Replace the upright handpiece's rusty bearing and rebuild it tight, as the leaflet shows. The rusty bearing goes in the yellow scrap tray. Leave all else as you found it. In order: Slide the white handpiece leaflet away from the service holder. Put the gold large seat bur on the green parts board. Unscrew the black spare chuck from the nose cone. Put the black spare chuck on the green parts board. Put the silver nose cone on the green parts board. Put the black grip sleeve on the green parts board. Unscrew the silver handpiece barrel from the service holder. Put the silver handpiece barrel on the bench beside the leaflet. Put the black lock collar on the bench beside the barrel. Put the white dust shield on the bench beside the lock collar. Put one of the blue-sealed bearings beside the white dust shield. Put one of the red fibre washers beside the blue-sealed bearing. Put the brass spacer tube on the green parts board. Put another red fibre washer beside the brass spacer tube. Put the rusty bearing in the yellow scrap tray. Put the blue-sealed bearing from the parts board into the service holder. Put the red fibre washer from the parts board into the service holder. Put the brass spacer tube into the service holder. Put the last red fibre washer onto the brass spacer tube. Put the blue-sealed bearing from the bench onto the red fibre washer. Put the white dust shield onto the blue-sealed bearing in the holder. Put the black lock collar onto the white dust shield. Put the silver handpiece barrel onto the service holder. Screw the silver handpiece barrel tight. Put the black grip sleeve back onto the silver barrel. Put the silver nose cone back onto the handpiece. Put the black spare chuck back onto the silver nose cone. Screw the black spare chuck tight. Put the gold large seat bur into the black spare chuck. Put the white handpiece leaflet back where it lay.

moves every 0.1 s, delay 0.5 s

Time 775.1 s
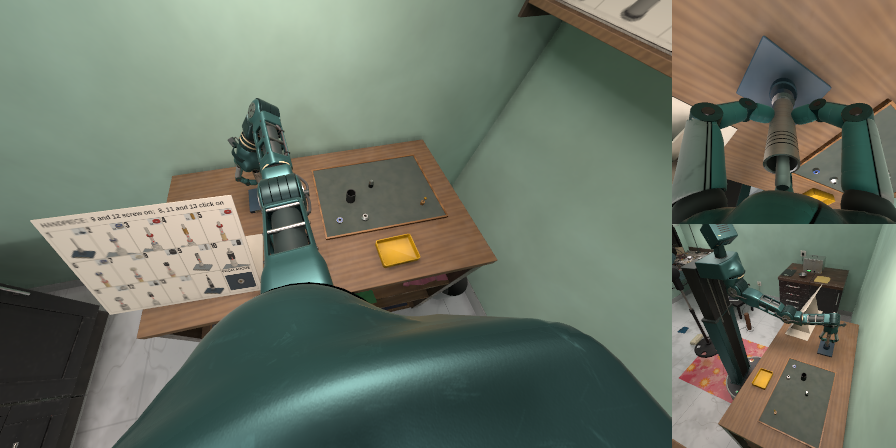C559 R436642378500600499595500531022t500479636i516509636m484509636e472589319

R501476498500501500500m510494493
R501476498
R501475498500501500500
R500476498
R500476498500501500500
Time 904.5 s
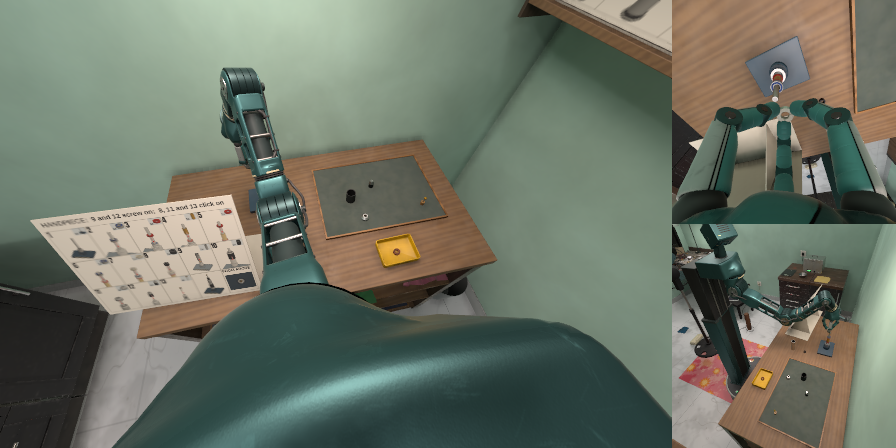C559 R437616377500600500578499437015t500485651i515508652m486508652e468596315

R500512499
R500515499
R499514499
R500513499
R500513499
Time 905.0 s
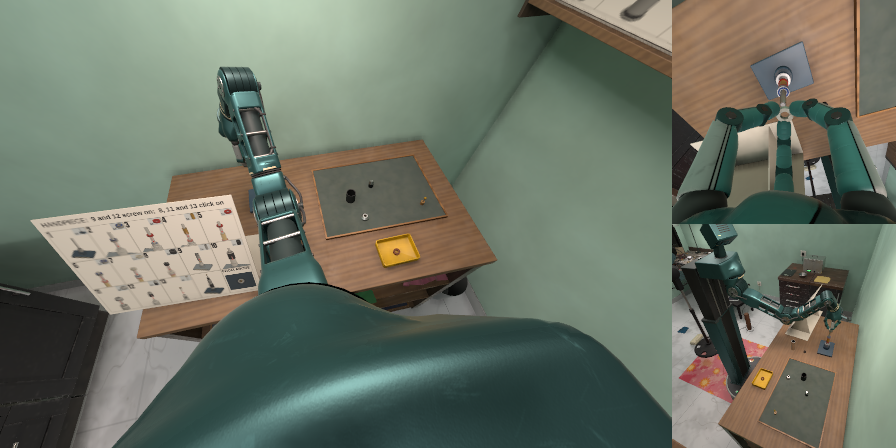C559 R436616378500600501578500438015t500485652i514508652m486508652e468596315

R501518499t500509496i487494493m514493493
R501522499
R501520499i487494493m514493492
R501514499i487494493m515493492
Ri487494493m515493492
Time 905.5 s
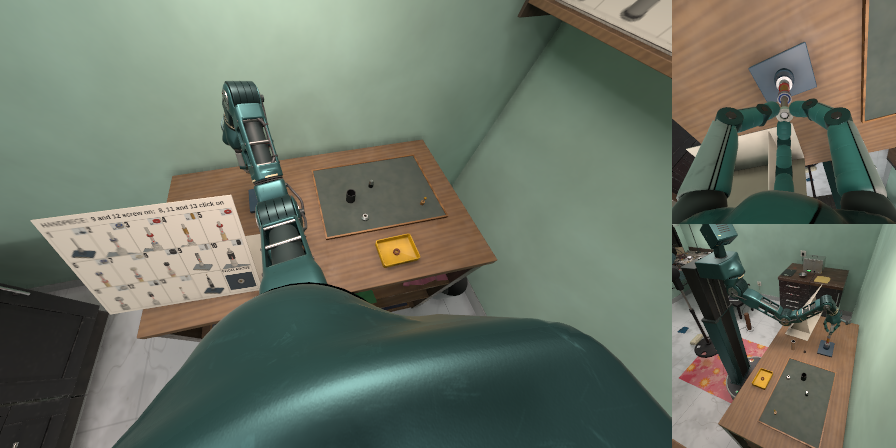C559 R435624378500600500578500438015t500485652i514508652m486508652e469600313

R501502499i487494493m514493493
Ri487494493m514493493
Ri487494493m514493493
Rt500506497i490495495m511495495
Rt500502499i496498498m504498498
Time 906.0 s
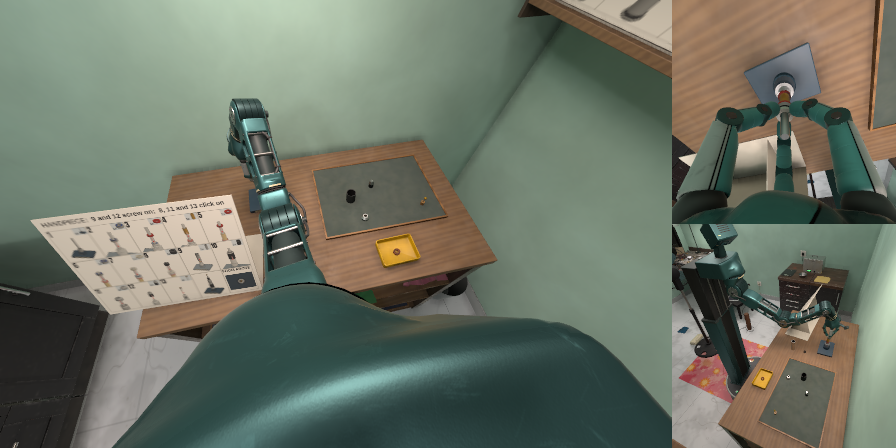C559 R435632378500600500578500438015t500485652i514508652m486508652e469604311

Rt500499500i501500500m499500500
Rt500499500i501501500
R501500499t500498500i502501500m499501500
Rt500498500i502501500m498501500
Rt500494500i505503500m495503500
Rt500493500i505503500m495503499
Rm496502500
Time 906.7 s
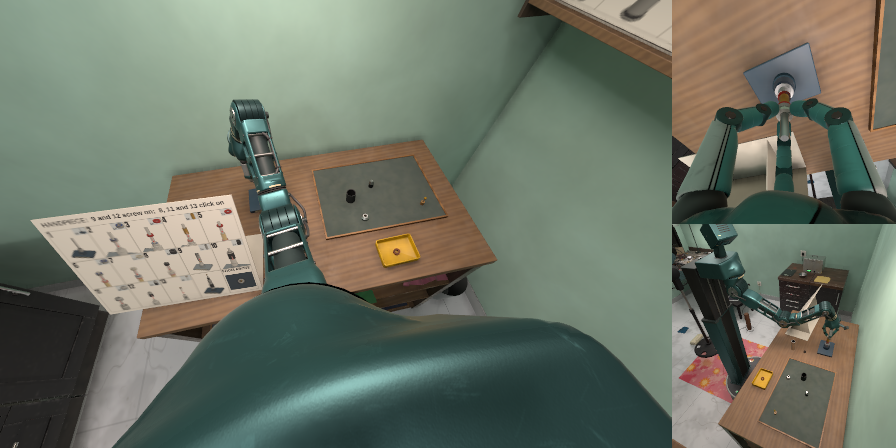C559 R435632378500600500578500438018t500484652i515509652m484509653e469604311

Rm498501500
R500498499
R500488499
R500476499500501500500
R500465499
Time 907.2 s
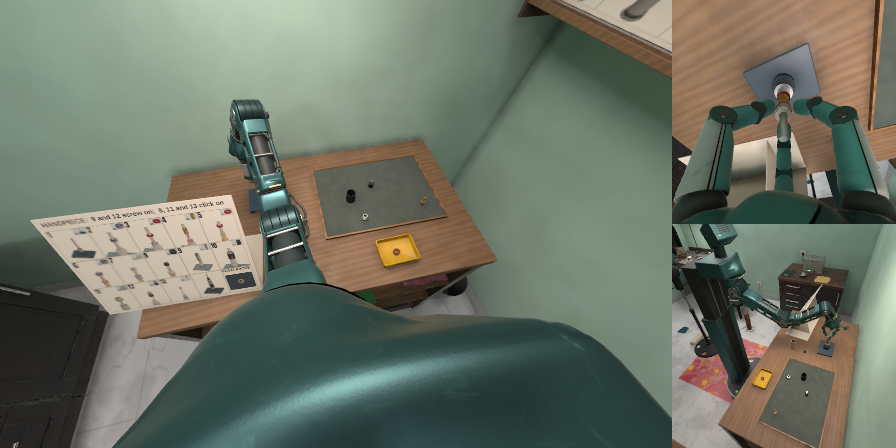C559 R436632378500600500578500438030t500477652i520512652m480512652e469604311

R502460498500501500500t500501500i499500501m501499500
R507467493500501500500t500503499i497498499m504497498
R513479487500501500500t500501500i499500500m501500500
R522495478
R529507472
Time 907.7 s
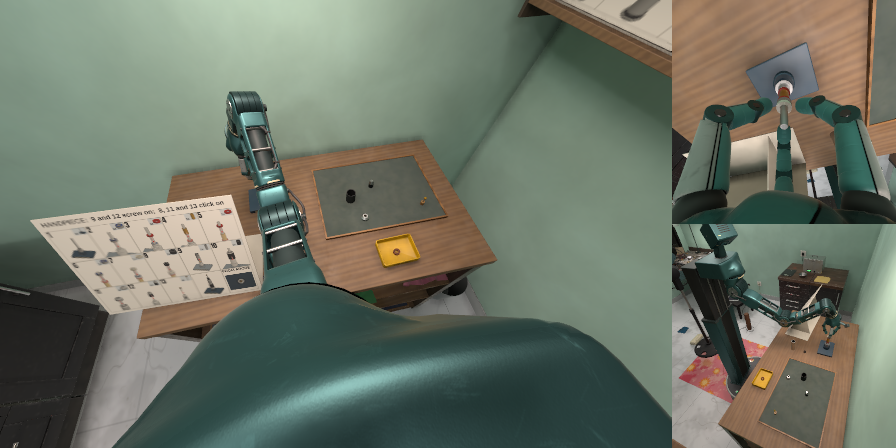C559 R435624378500600500578500437033t500475652i521512652m478512653e468600313

R531520470
R530527471
R528531472
R528532473
R527531473
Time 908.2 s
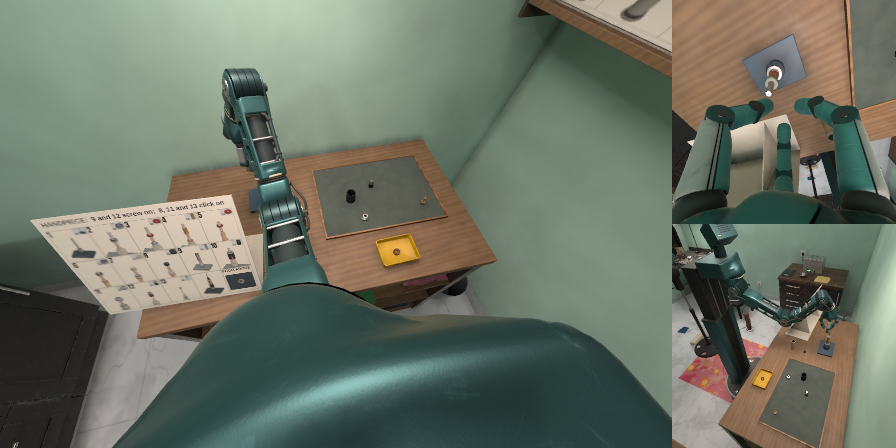C559 R444615370500600501577501436030t500476652i520512652m480512652e472603312

R526529474
R521523479
R515517485
R508509492
hold
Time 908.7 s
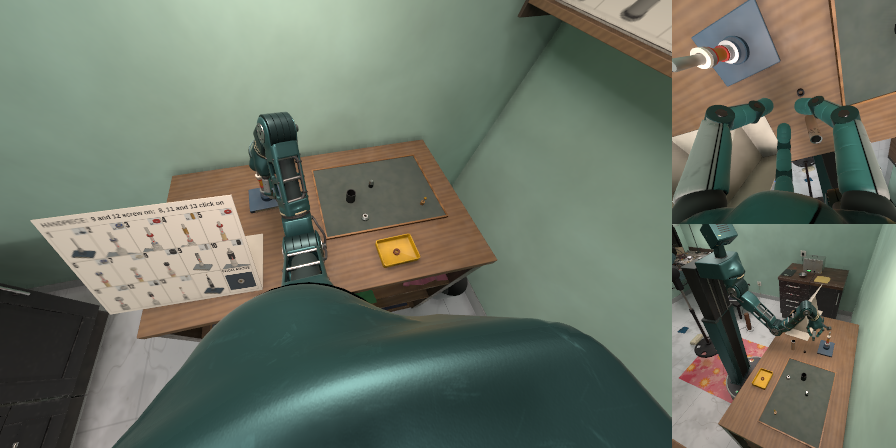C559 R458630356500600501577501436030t500476652i520512652m480512652e481621300

hold
hold
Rt500497501i503502501m497502501
Rt500482505i515509505m485509505
Rt500463506i534519505m469518505
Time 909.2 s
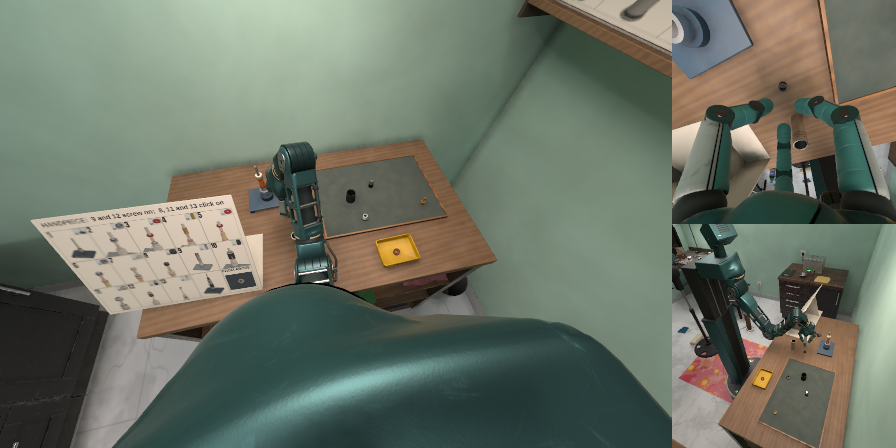C559 R464638350500600501577500436030t500476652i520512652m480512652e486628293

Rt500452501i537522502m461523502
Rt500463496i536521496m467519497
Rt500477494i523513494m476514494
Rt500489496
Ri505503498
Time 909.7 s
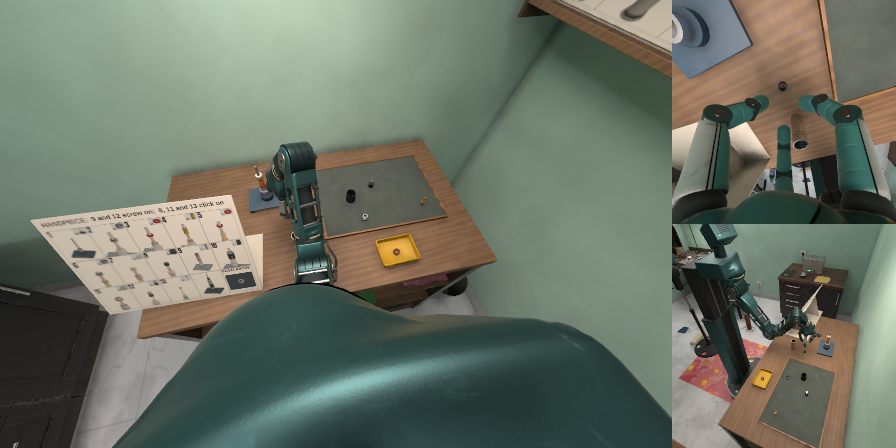C559 R464638350500600500577500436067t500457658i536521657m465520657e486627293

hold
Rt500498500
Rt500503500i498499500m501499500
R501502499t500513500i493496500m506496500
R501503499i490494500m510494500
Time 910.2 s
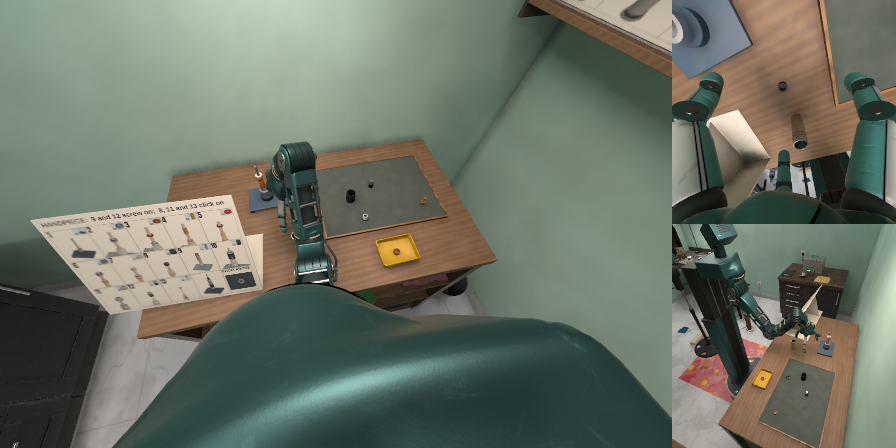C559 R464638350500600500577500436148t500416653i572542653m428542653e486627293

R500504499t500510500i490494500m509495500
R500504499t500506500i490494500m509495500
R500505499t500505500i490494500m509495500
R500505499t500505500i490494500m509495500
R500504499t500506500i490494500m509495500
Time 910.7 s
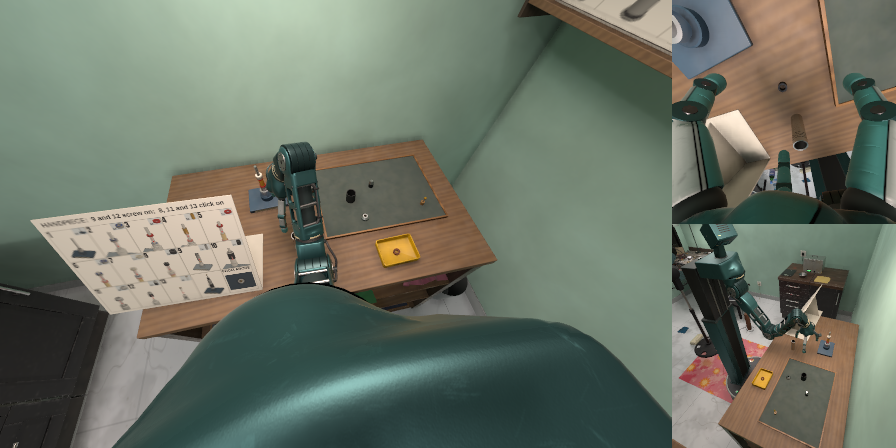C559 R465638350500600500577500436134t500426653i566538653m434538653e486628292

R500504499t500507500i490494500m509495500
R500504499t500508500i490494500m509495500
R500505498t500508500i490494498m510494500
R500504498t500508500i490494493m510494498
R501504499t500508500i490494489m510494493
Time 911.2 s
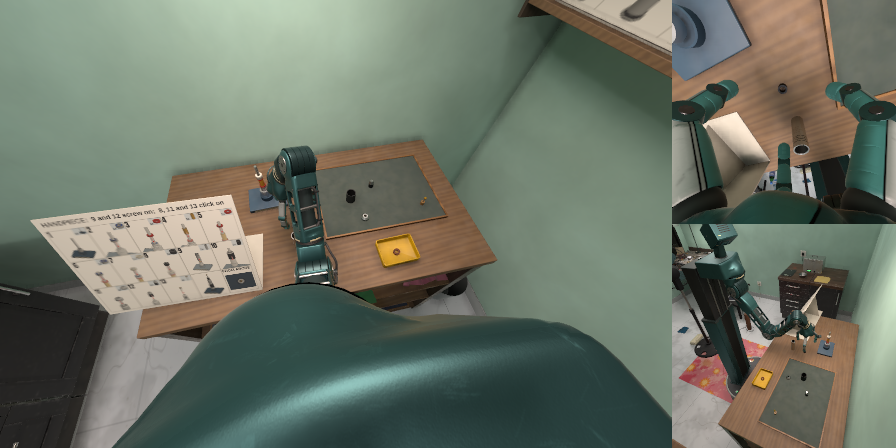C559 R464641350500600500577500436105t500436653i550529653m448530653e486629291

R501504499t500508500i489494487m510494488
R500505499t500511494i490494490m510494486
R500504499t500512490i491495495m509495491
R500504499t500511487m509495495
R500504499t500512490m502499499
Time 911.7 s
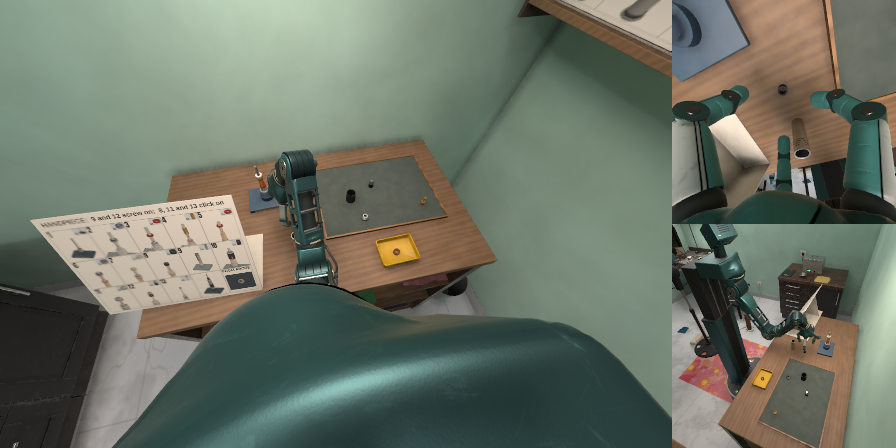C559 R464643350500600500577500436072t500448653i533519646m463521650e486630290

R500504499t500510494i498499500m504498500
R500504499t500507497
R500505499t500505499
R500505499t500494503i498499499m502499499
R500505499t500499500i493496496m507496496
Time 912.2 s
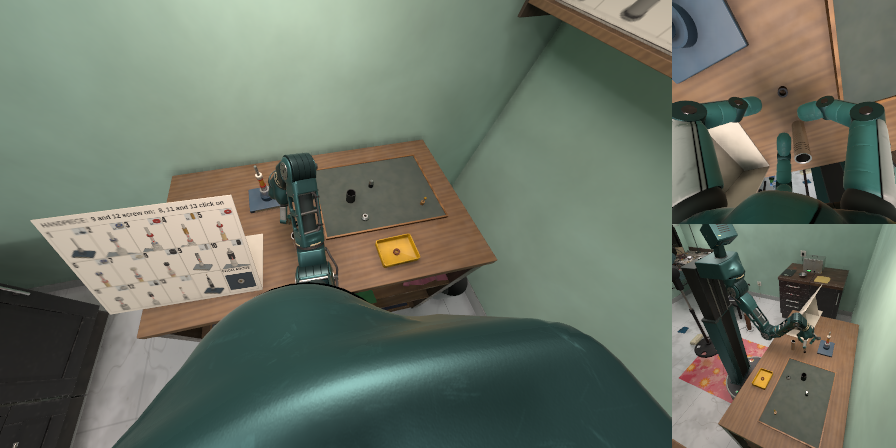C559 R464645350500600500577500436040t500467639i522512637m477513637e486630288

R501512499t500503499i501500500m501500500
R501522499
R501532498
R500538499
R500533499
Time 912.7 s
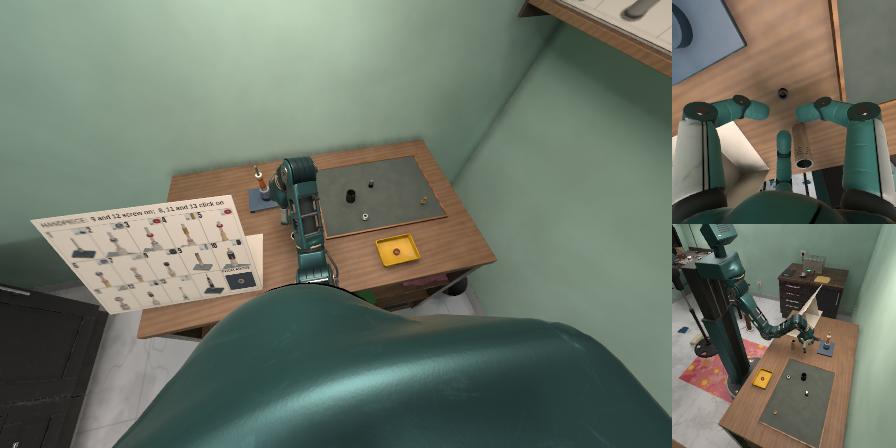C559 R464648350500600500577500436032t500470638i518511635m481511636e486631287

R500523499
R500511499
hold
hold
R500500499t500501500i499499500m502499500
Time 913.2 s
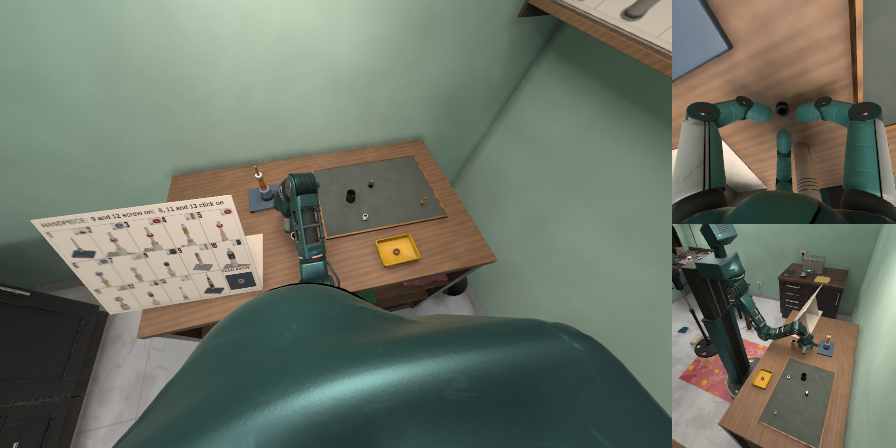C559 R464663350500600500577500436031t500476637i521512636m480511637e488635280

Rt500505500i496498500m505497500
hold
Rt500504500i496498500m505497500
Rt500504500i496498500m505497500
Rt500504500i496498500m505497500
Rt500504500i496498500m505497500
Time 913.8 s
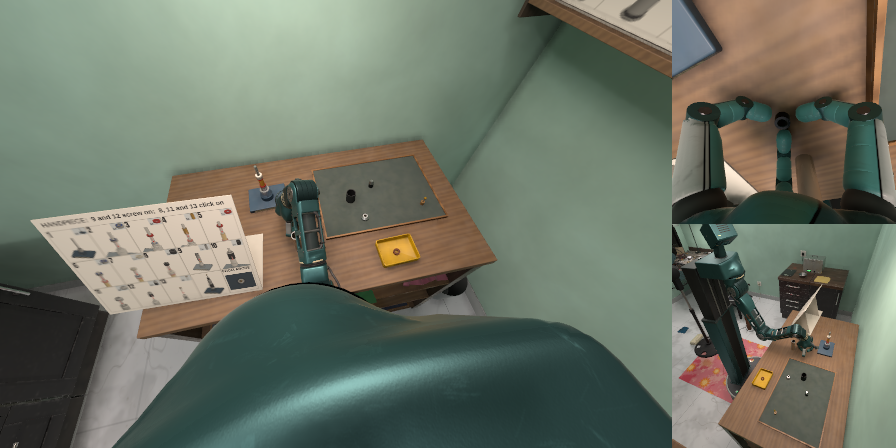C559 R464666350500600500577500436029t500476637i520512636m481511637e488636279

Rt500500499i499500500m501499500
Rt500503497i495497496m506497495
Rt500508494i488493491m512493490
Rt500512491i484491486m516491485
Rt500511492i484491487m515491487
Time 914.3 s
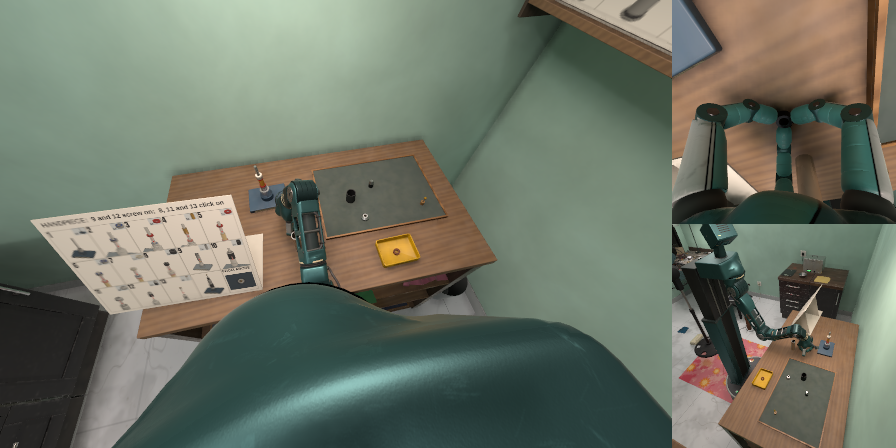C559 R464666350500600500577500436015t500483637i515508637m488507637e488636279

hold
Rt500509495i488493491m512493491
Rt500508495i489493492m510494492
R501499499
R501491499
R500480500
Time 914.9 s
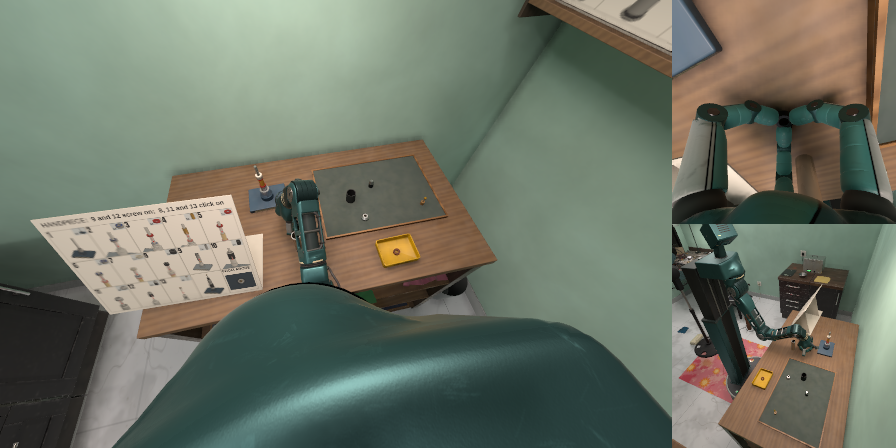C559 R464666350500600500577500436012t500484636i514508636m490506636e488636279

R495466504
R490455510
R484450515
R480451519
R478452521
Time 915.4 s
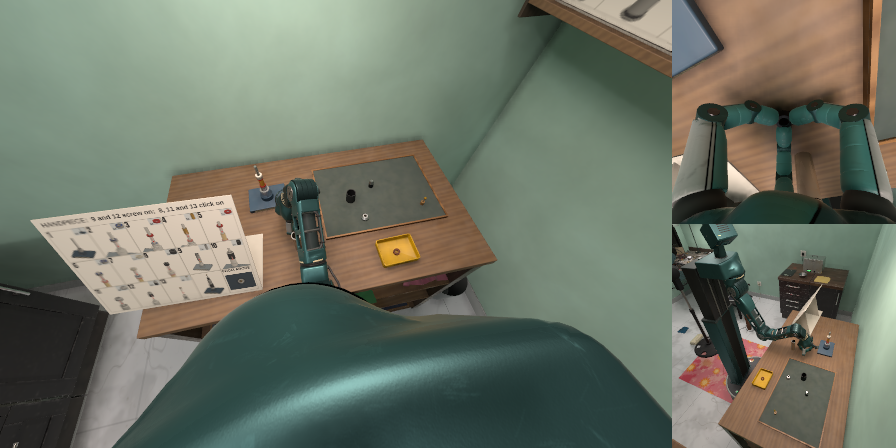C559 R464662350500600501577500436012t500484636i514508636m490506636e488635280

R477452522500499500500
R475454523
R473457525
R470468529
R468482531500499501500
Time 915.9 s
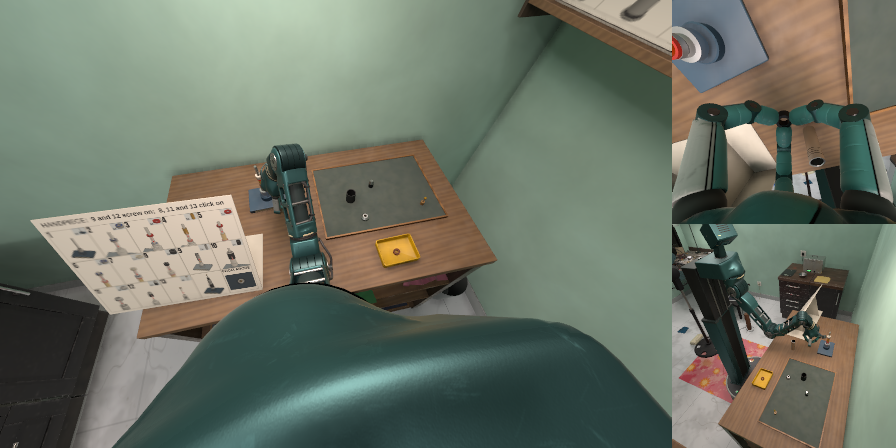C559 R456638358500600500577500436012t500484636i514508636m490506636e481623297

R472494526i488492491m511494492
R480500519t500509494i487491489m512493490
R490502510t500511493i485490488m514492489
Ri485490487m515491488
R501500500501500500500i485490488m514492489
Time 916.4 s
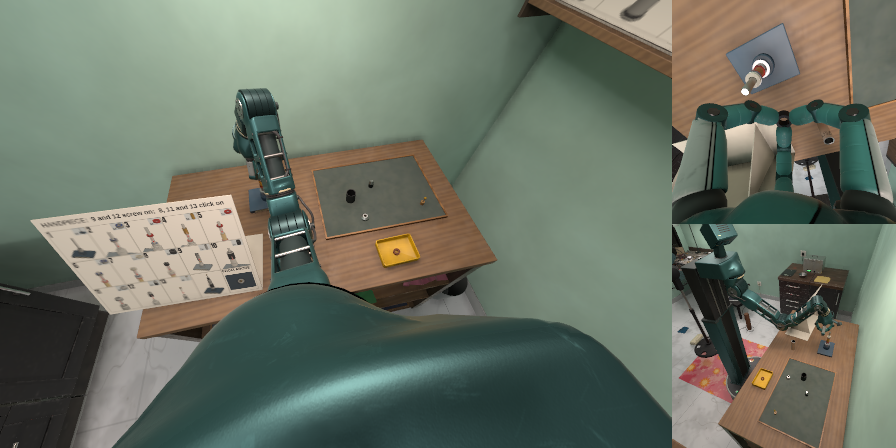C559 R441620372500600499578500437012t500484636i514508636m490506636e471604312

R501500499t500507495i489492491m510494492
Ri489492491
R500505498i489492491
R500511497i489492491
R500513497i489492491
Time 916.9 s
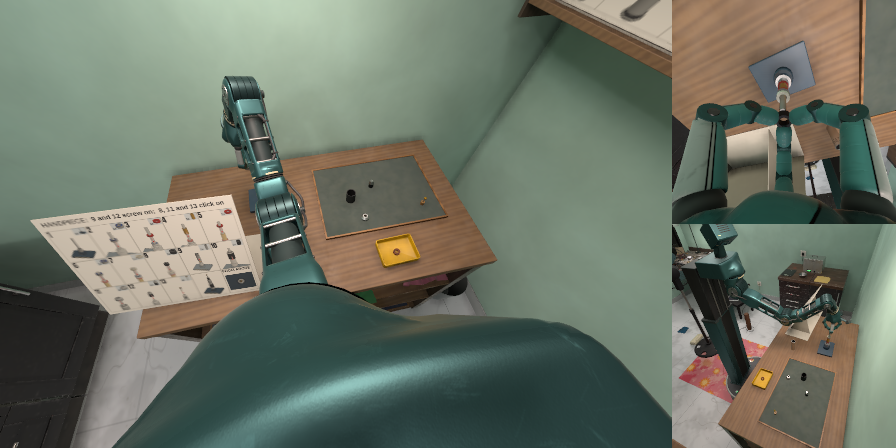C559 R436620378500600500578500438012t500484636i514508636m490506636e468598314

R500510498i489492491
R500509499i489492491
R500513498t500508495i488492491
R501519499t500509494i487491489m512493490
R501519500t500511493i485490487m514492489
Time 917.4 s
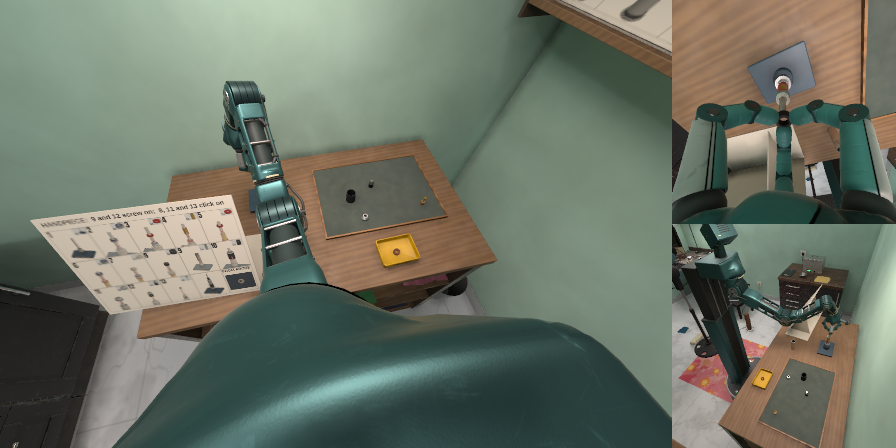C559 R436624377500600500578500438012t500484636i514508636m490506636e469601313

R501514500i486490487
R501510499i486490488
R501507499t500508495i489492491m511493492
R501506499t500507496i490492492m510494493
R501504500i490492492
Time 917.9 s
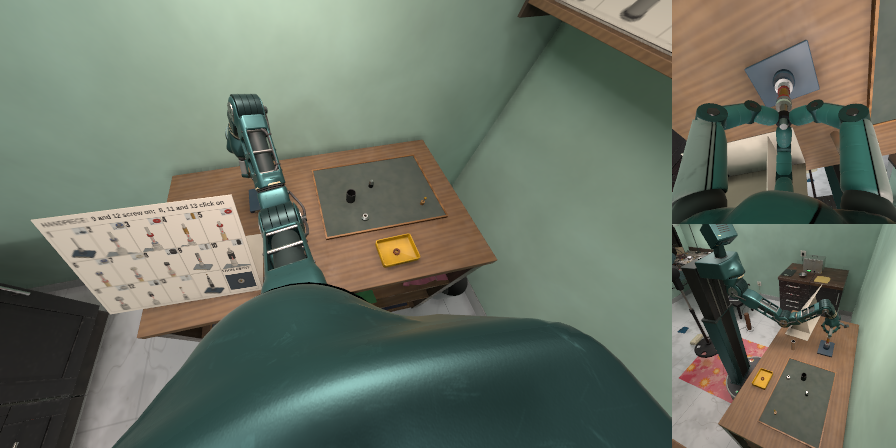C559 R436630377500600500578500438012t500484635i514508635m490506636e469604311

Rt500509495i488491490m511493491
Rt500510494i486490489m513492490
Rt500511493i485489487m514491488
Ri485489487
R501501500i485489487
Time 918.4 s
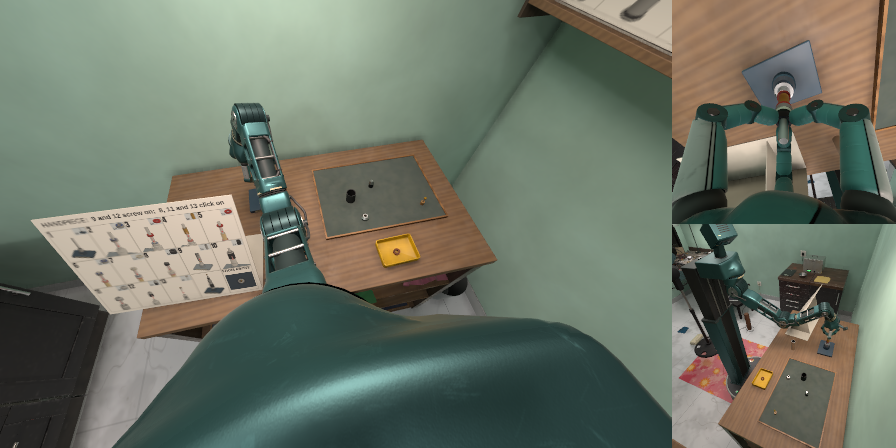C559 R436633378500600500578500438012t500484636i514508635m490506636e470605310

R501499500i485489487
R501498500i485489487
Ri485489487
Ri485489487
Ri485489487m514491488
Rt500510494i487490489m512492490
Rt500504497i494496496m506497496
Rt500499500i500500501m500500501
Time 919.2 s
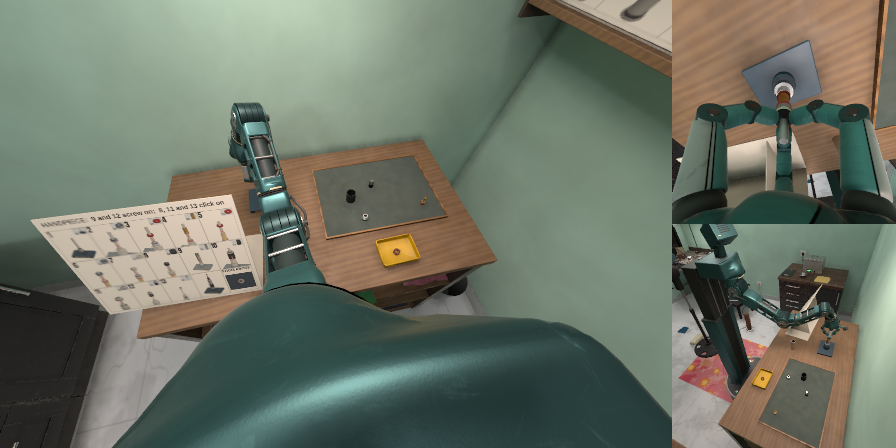C559 R436633377500600500578500438012t500484636i514508636m490506636e470605310

Ri501501500m499501500
Rt500498500i502501500m498501500
Rt500498499i502501499m498501499
R501500499t500495499i504502499m496502499
Rt500494500i505503500m491505499
Rt500496501i504502501
Rm495503501
R500499499m499501501
R500491499
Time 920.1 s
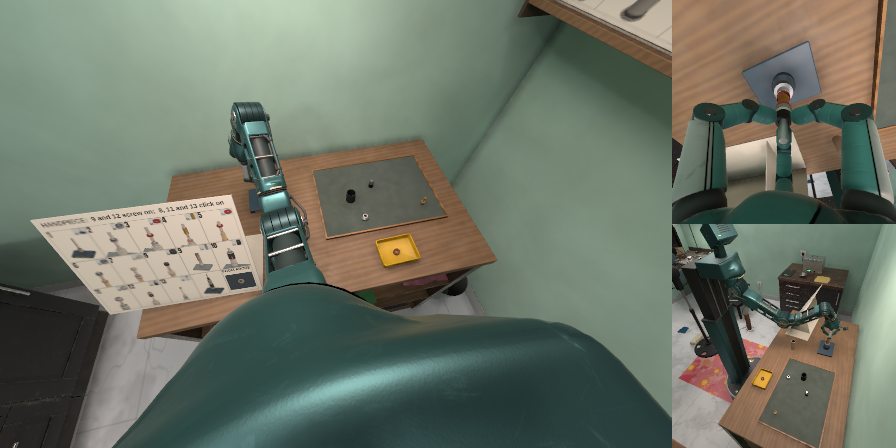C559 R436633378500600500578500438020t500480635i516509635m486508636e470605310

R501481499
R501468499
R501461498t500499500i502501500m499501500
R505461498501499503500t500495500i505503500m496502500
R511470496502499507500
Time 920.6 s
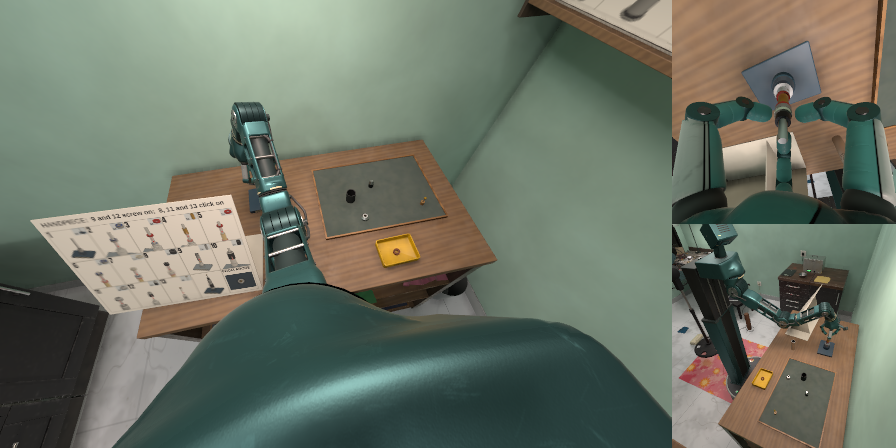C559 R436632377500600500578500438031t500476636i520511636m479512636e469605311

R520483491503499509500
R526495483503500509500
R530510474502501506500
R530520467501502503500
R527528462500504500500
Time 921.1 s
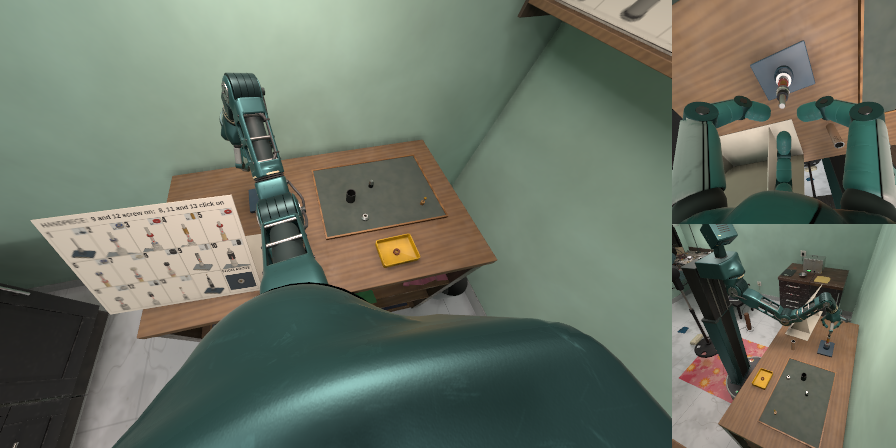C559 R438615377496600502579505438038t500472636i524514636m476514637e471598315

R525530460499505498500
R524531459498506496500
R523530458497506495500
R521529457497507495500
R520528456496507495500
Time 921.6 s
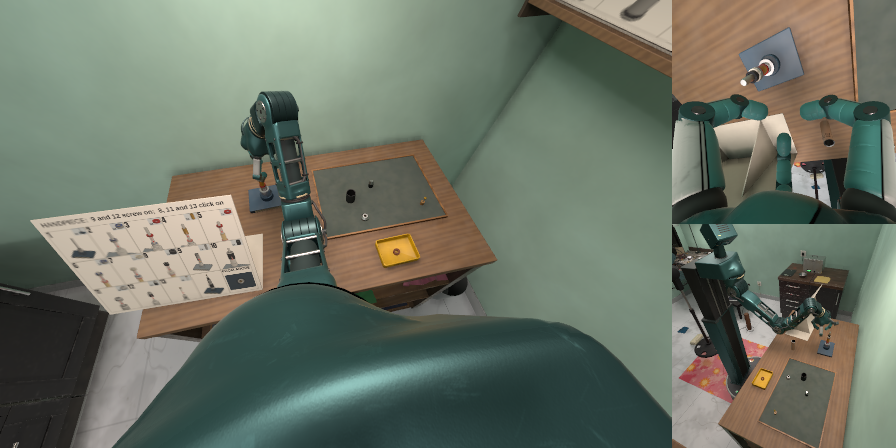C559 R451620364486599507576515437041t500471636i525514636m475514637e481615306

R519525457496507495500
R517522459497506495500
R513516467497505496500
R509511476498504497500
R505506488
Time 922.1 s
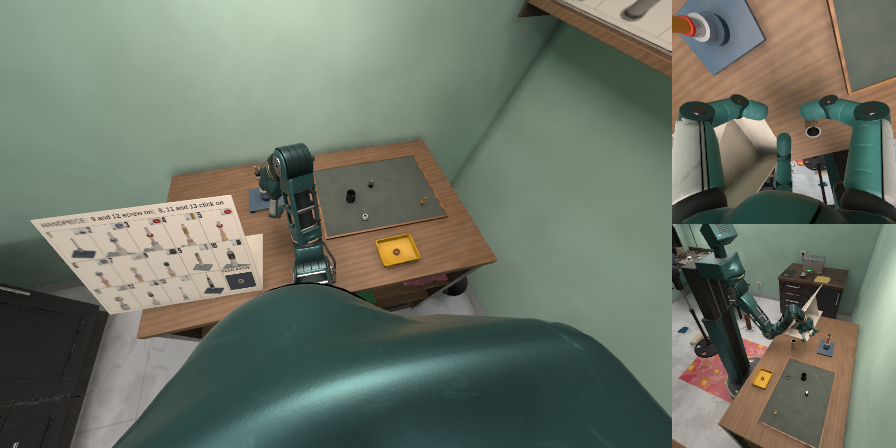C559 R462635343494600504569507428041t500471636i525514636m475514637e485631288

R502503495
hold
hold
R501511499
R501524499
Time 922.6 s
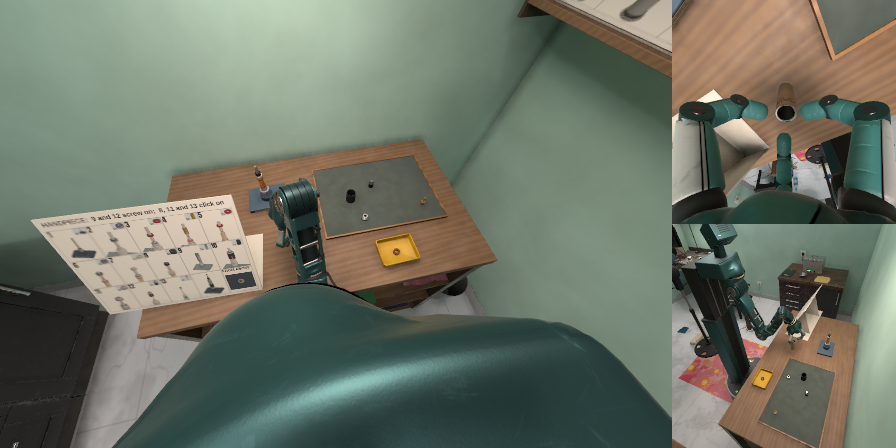C559 R468642328500600501563501423041t500471636i525514636m475514637e487638275

R501536498
R500539499500500500500
R500532499
R500521499
R501510499
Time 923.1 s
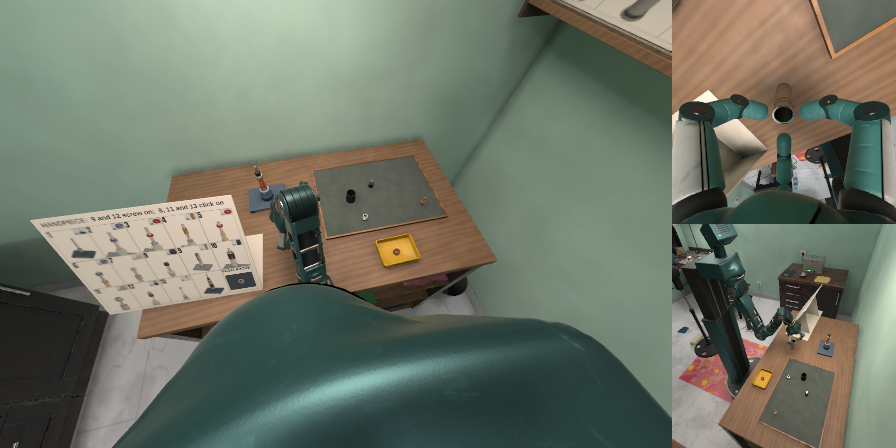C559 R469647328500600500563500423041t500471636i525514636m475514637e488639271

hold
hold
Rt500505500i498499500m503499500
R500500499t500507500i496498500m504497500
Ri496498500
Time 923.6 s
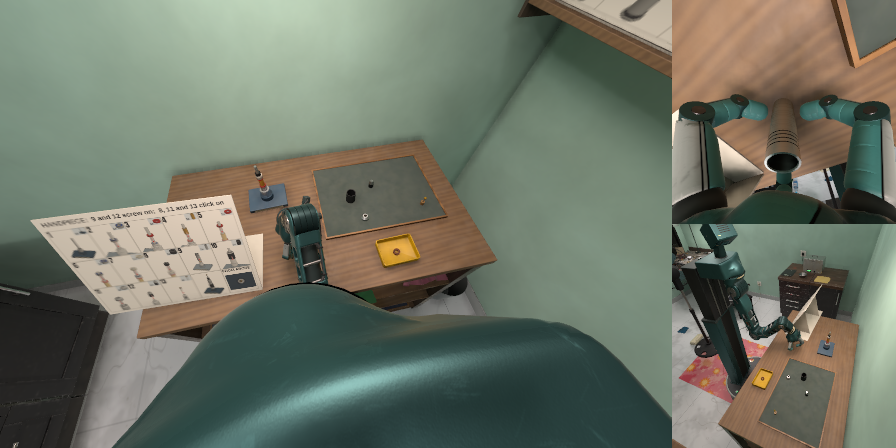C559 R469660328500600500563500423041t500471636i525514636m475514637e490642262

Rt500503500i496498500m504497500
Rt500502500i496498500m504497500
Rt500502500i496498500m504497500
Rt500501500i496498500m502499500
Rt500498500i496498500m500500499
Rt500501498i497498498m504498497
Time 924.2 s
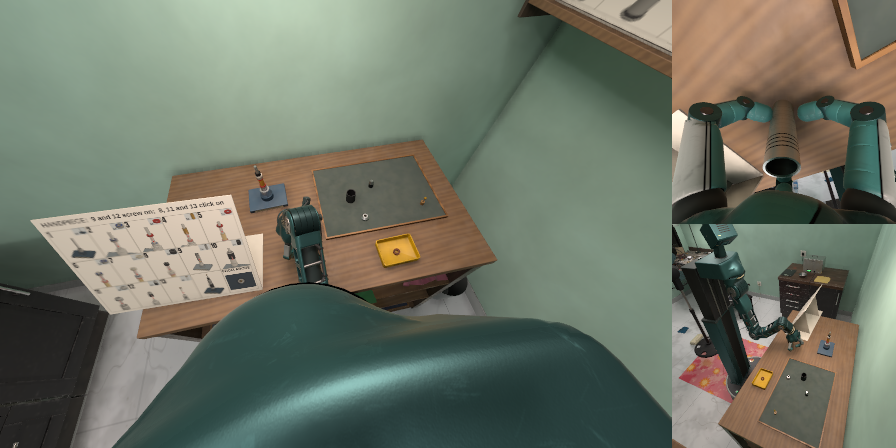C559 R469661328500600500563500423031t500478636i521512636m479512637e490642262

Rt500506496i494496495m509495494
Rt500508496i493496494m510494494
Ri493496495
Rt500506497
hold
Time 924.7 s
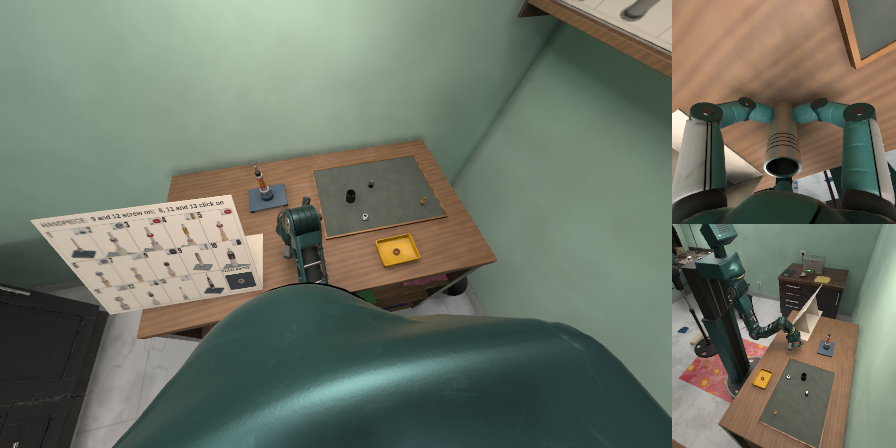C559 R469660328500600500563500423025t500478636i517510637m482510636e490642262

hold
R500490500
R499479501500499500500
R495467507501495500500
R490462515502490501500
R485462523504486501500m509494495
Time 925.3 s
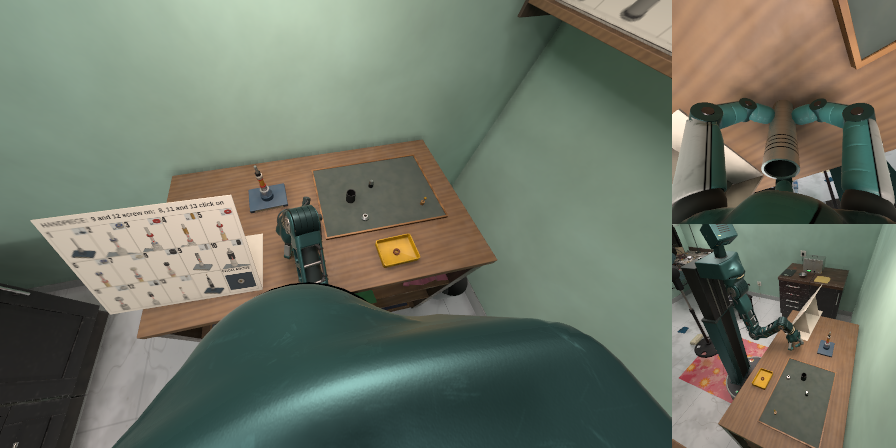C559 R469661328500600500563500423023t500479636i516509635m483510636e490642262

R482466527505483501500m508494495
R480469529506482501500m508494495
R479469529506481501500i493495495m509494494
R480469529506481501500t500507496i492494495m510493494
R480469529506481501500i493495495m509493494
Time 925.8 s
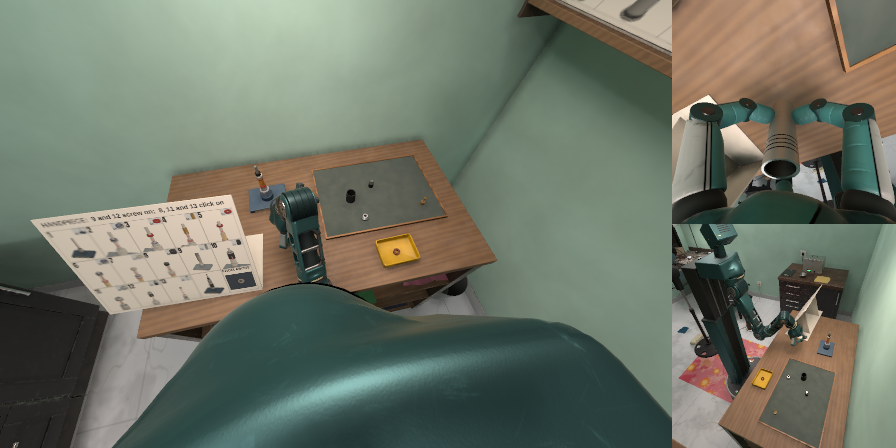C559 R465645334499600503572503431023t500479636i516509635m483510636e487637276

R480469530507482500500i492494495m510493494
R480470529507482500500t500508495i490494493m511492492
R480471529506481499500t500509495i490493493m512492492
R481474528504482499500i490493493m511491492
R484482524501485498500i490493493m511491492
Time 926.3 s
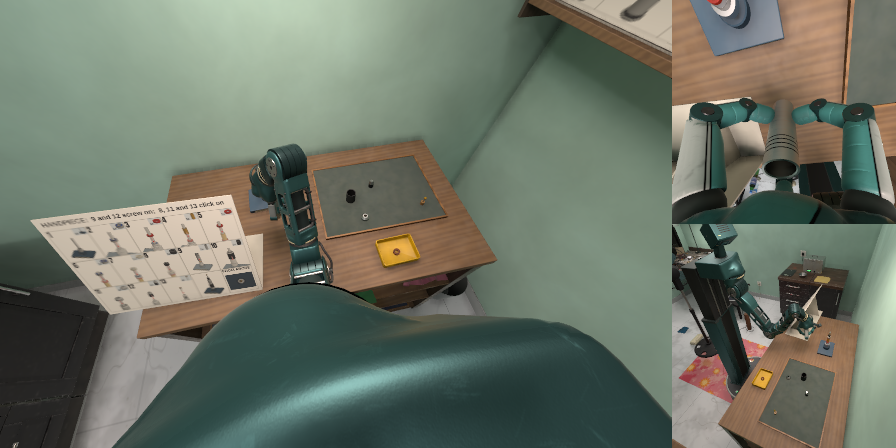C559 R454629350496599512591509459023t500479636i516509635m483510636e482625295

R488490518498489498500i490493493m511491492
R490495515497491497500i490493493m511491492
R490496515497491497500i490493493m511491492
R488498519495488496500t500508496i491494494m510492493
R485501523493486496500t500509495i490493493m511491492
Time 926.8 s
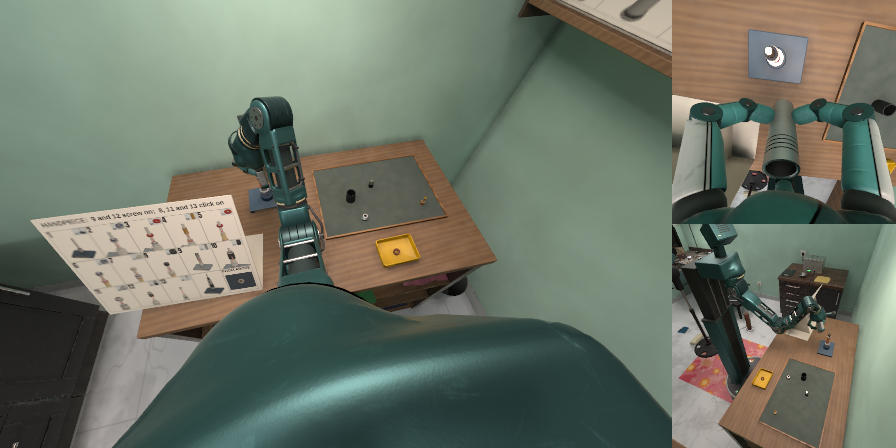C559 R445616365493598518599509490022t500479636i516509635m483510636e477610309

R487502520492488496500i490493493m511491492
R491501513492492497500i490493493m511491492
R496499505495496498500i490493493m511491492
Ri490493493m511491492
R501500498t500507496i492494494m509492493
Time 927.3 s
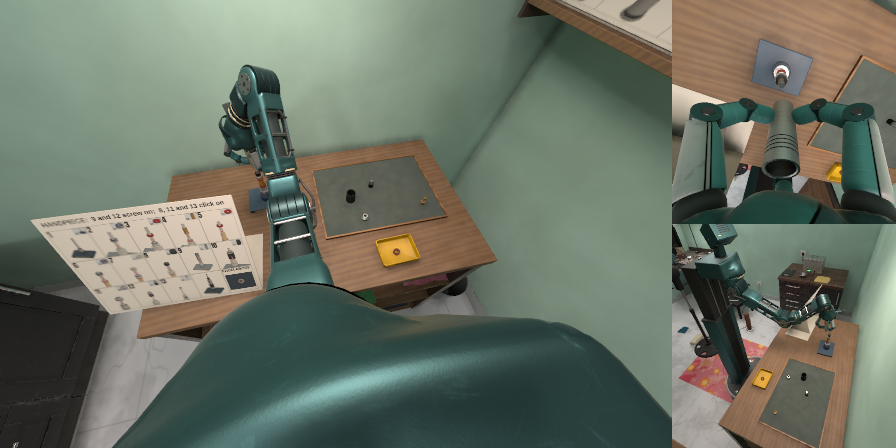C559 R438615375497600507600502509022t500479636i516509635m483510636e473594318

Rt500506497i494495496m507493495
Ri494495496m507493495
Ri494495496m507493495
R500504499i494495496m507493495
R501512499499500500500i494495496m507493495
